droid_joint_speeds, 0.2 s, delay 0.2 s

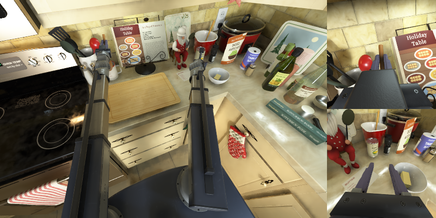R joints 28 75 75 -34 -32 -142, 681 -589 150, 61 -66 -44, -73 -68 0, 46. L joints -11 144 148 0 4 -5, 962 -15 269, 98 -20 7, -19 -98 -9, 12. Torso joints 679. Camera 29 -29 707, 55 -23 -80, -39 -92 0

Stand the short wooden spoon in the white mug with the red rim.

[0.00, 0.000, 0.000, 0.00, 0.00, 0.00, 0.43, 0.00, 0.030, 0.030, 0.46, 0.03, -0.46, 1.00, 0.000]
